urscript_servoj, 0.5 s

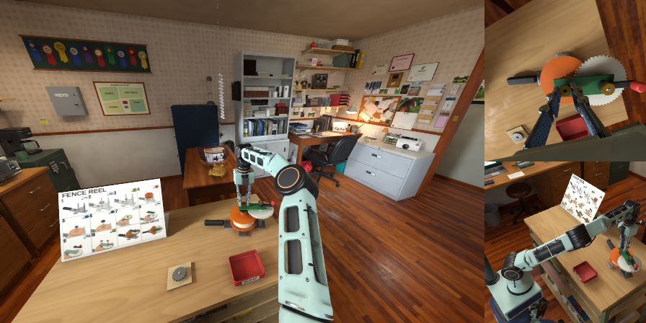R joints 41 59 57 56 -46 84 -162, 641 -191 159, -1 0 -100, -25 -97 0, 25. Torso joints 330. Camera 5 98 683, 84 -37 -39, -40 -92 0
servoj([0.7112, 1.0357, 0.9894, 0.9771, -0.8092, 1.4693, -2.8317])
rq_move(208)
set_torso([0.330])

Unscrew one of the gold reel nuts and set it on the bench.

servoj([0.7092, 1.0352, 0.9894, 0.9721, -0.8087, 1.4732, -2.8322])
rq_move(186)
